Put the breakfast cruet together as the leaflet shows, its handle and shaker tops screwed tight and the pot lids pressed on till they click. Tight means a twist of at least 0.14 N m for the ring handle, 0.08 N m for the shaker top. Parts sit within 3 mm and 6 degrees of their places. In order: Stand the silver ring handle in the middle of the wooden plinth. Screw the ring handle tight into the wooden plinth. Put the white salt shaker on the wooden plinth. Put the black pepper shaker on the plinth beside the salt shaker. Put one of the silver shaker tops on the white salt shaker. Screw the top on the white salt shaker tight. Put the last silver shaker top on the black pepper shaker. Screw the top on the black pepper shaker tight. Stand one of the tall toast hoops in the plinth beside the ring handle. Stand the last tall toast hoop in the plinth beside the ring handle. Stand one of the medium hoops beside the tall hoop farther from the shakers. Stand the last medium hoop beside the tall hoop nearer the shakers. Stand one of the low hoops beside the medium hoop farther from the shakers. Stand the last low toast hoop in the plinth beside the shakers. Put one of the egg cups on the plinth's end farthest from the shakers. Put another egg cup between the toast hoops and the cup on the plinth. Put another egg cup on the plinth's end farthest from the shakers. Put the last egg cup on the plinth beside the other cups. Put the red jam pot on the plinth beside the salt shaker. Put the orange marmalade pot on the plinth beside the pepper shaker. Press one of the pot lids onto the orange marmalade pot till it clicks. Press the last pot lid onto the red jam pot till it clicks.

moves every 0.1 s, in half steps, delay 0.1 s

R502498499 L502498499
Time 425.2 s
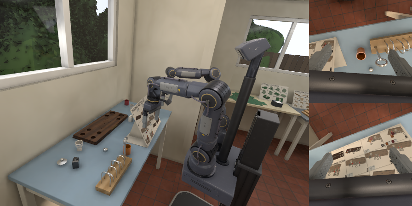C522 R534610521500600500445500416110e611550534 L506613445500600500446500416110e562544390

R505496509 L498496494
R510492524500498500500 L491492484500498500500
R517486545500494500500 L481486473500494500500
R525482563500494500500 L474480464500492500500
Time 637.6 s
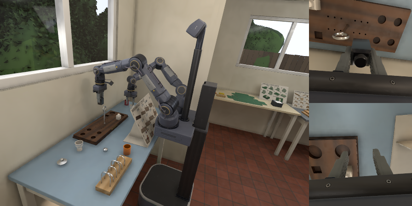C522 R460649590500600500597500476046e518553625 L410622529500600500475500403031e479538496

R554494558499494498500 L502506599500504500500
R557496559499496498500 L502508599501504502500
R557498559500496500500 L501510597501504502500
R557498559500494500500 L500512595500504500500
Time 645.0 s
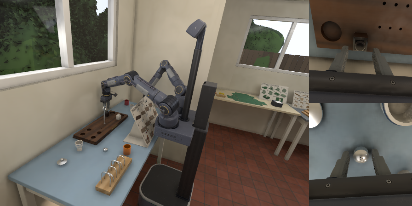C522 R494682624500600499599500487042e534559646 L408660573500600500470500405046e466571529

hold
hold
R501498497500500500469
hold
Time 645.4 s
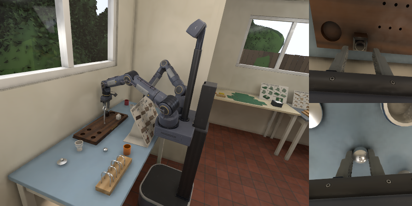C522 R494682624500600500599500487028e534559646 L408660573500600500470500405046e466571529

hold
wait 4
R502486499 L503480497
R502470499 L505458496
R502456499 L506436498
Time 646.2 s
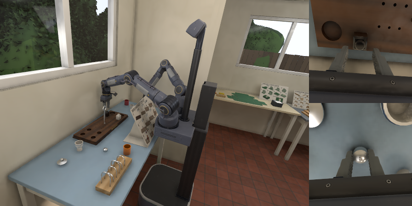C522 R494680625500600500599500487027e535558646 L409658573500600500470500405046e466570529

R502448499 L506424498
R501438497 L506412498499502503500
R498432494 L507406491
R493434488501500497500 L507414469500496500500
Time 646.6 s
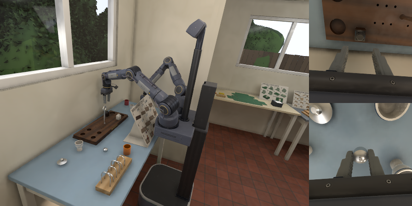C522 R494667624499600500599500487027e542551644 L409640573499600500469500405046e470562527

R485438480 L505426444500490500500
R476450473500490500500 L508452421500486500500
R470466469500482500500 L514478408499484498500
R464478461500478500500 L511492402499482498500
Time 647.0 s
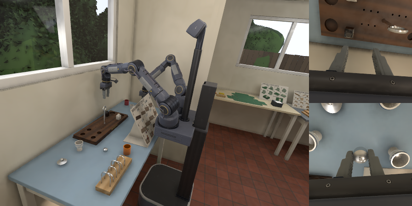C522 R490656620500600500600500491027e545545640 L411627559499600500477500403046e474550518

R461486453500478500500e466516497 L510496403500482500500
R458492450500478500500 L511498400500482500500
R458494450501478502500 L512500398500482500500
R458494450501480502500 L511500400500482500500
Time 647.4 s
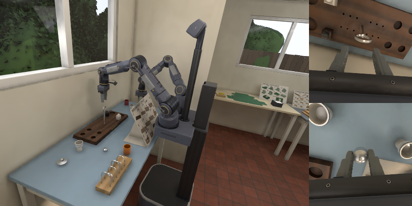C522 R481653610501600500600499508027e538548639 L413627538499600500491500400046e478541505

R460494450500480500500 L512500404500482500500
R460494450500480500500 L515504405500478500500
R458494450499480503500 L520510407499476498500
R454494447499478503500 L526518407499472498500
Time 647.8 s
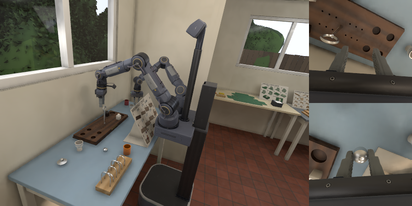C522 R471652599500600500597500524027e529551635 L416628517499600500506500400046e482535494

R457496449500480500500 L529526414500472500500
R457498449500480500500 L534530415500470500500
R456500451500482500500 L536530416500470500500
R459500454501482502500 L538530415498472501500
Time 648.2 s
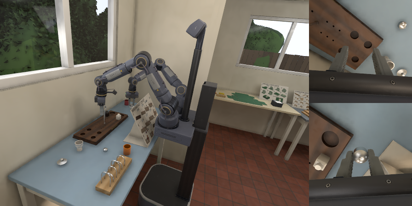C522 R461651588500600500592500539027e519556629 L422634497500600500528500404046e487532486

R461502453501482502500 L539530412498472501500
R459504452500482500500 L540530414500470500500
R459506452500482500500e458536467 L540534419500470500500
R457506453499482503500 L536546425500472500500
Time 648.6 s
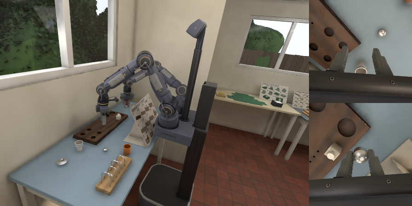C522 R451652578501600501586499551027e509561621 L430641478500600500549500413046e490531479

R455506454499482503500 L530560431500474500500
R456508456500482500500 L521572450500480500500
R461514458500482500500 L517582467500486500500
R475526471501488502500 L514576481498492501500
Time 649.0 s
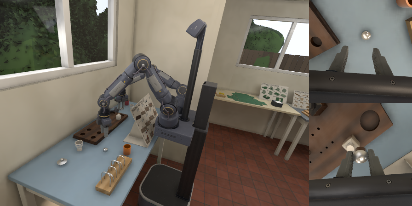C522 R441654567501600500578499562027e501569612 L435656465500600500563500423046e486535475

R486532482499492503500 L514564488498494501500
R494530492 L510548492500496500500
R499522498500498500500 L506534493500496500500
L504516498
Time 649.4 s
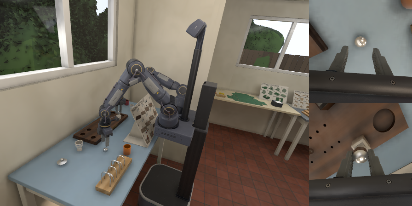C522 R438661564500600500575500567027e497574607 L437669462500600500567500425046e477542473

L504502500
R503498501
hold
hold
hold
